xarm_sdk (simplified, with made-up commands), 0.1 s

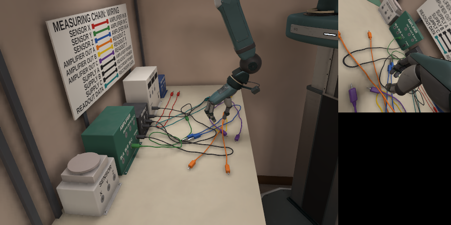R 382 -128 89, -4 -13 -99, 98 -22 -1, 27, tips 15 26 124, 24 68 125, 7 68 125. Base. Camera 816 674 567, -25 -86 -44, -94 32 -9
arm.set_servo_cartesian([382.4, -128.0, 88.8, -179.6, 7.7, 77.3])
arm.set_gripper_position(241)
arm.move_thumb(15.1, 25.5, 124.1)
arm.move_index(23.7, 67.5, 125.5)
arm.move_middle(6.5, 67.9, 124.9)
base.move(0.0, 0.0, 0.0)

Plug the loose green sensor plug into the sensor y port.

arm.set_servo_cartesian([399.1, -189.9, 83.7, -179.8, 8.1, 70.3])
arm.set_gripper_position(243)
arm.move_thumb(15.2, 25.4, 124.2)
